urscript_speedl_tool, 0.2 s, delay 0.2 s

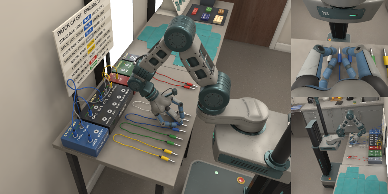R 157 875 785, 68 71 -19, -67 50 -54, 30, tips 0 -25 158, 25 0 158, 0 24 157, -25 0 157. Base. Camera 1758, 1 68 73, 100 -2 0

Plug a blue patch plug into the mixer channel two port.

speedl(in_tool([-0.006, 0.007, 0.011, 0.00, 0.00, 0.00]), a=5)
rq_move(207)
set_thumb([0.000, 0.000, 0.000])
set_index([0.000, 0.000, 0.000])
set_middle([0.000, 0.000, 0.000])
set_ring([0.000, 0.000, 0.000])
set_base([0.000, 0.000, 0.00])
